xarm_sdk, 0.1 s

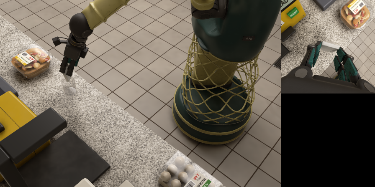R 472 -847 971, -10 -36 -93, -96 27 0, 49. Camera 1379 -599 1821, -66 3 -75, 4 100 1
arm.set_servo_cartesian([471.6, -847.2, 970.7, -179.9, -21.6, -105.5])
arm.set_gripper_position(371)

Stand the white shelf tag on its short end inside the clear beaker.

arm.set_servo_cartesian([469.2, -851.1, 962.5, -180.3, -28.6, -106.4])
arm.set_gripper_position(148)
